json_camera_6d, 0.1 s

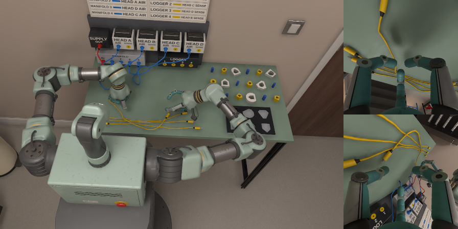R -3 -44 1320, -79 23 57, -60 -51 -62, 59, tips 0 -38 147, 32 19 146, -32 19 146. L -249 -54 1356, -5 53 85, 60 -66 45, 19, tips 0 18 133, 15 -9 133, -15 -9 133. Base. Camera 2035, 5 -53 -85
{"right": {"position": [-0.003, -0.044, 1.320], "rotation": [-0.147, 0.832, -0.536, -0.598, -0.506, -0.622], "gripper": 0.059, "thumb": [0.000, -0.038, 0.147], "index": [0.032, 0.019, 0.146], "middle": [-0.032, 0.019, 0.146]}, "left": {"position": [-0.249, -0.054, 1.356], "rotation": [-0.795, -0.532, 0.290, 0.604, -0.660, 0.446], "gripper": 0.019, "thumb": [0.000, 0.018, 0.133], "index": [0.015, -0.009, 0.133], "middle": [-0.015, -0.009, 0.133]}, "base": [0.000, 0.000, 0.000]}

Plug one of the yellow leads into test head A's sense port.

{"right": {"position": [-0.003, -0.044, 1.320], "rotation": [-0.147, 0.832, -0.536, -0.598, -0.506, -0.622], "gripper": 0.059, "thumb": [0.000, -0.038, 0.146], "index": [0.032, 0.019, 0.146], "middle": [-0.032, 0.019, 0.146]}, "left": {"position": [-0.270, -0.048, 1.351], "rotation": [-0.672, -0.641, 0.371, 0.739, -0.548, 0.393], "gripper": 0.020, "thumb": [0.000, 0.018, 0.133], "index": [0.015, -0.009, 0.133], "middle": [-0.015, -0.009, 0.133]}, "base": [0.000, 0.000, 0.000]}
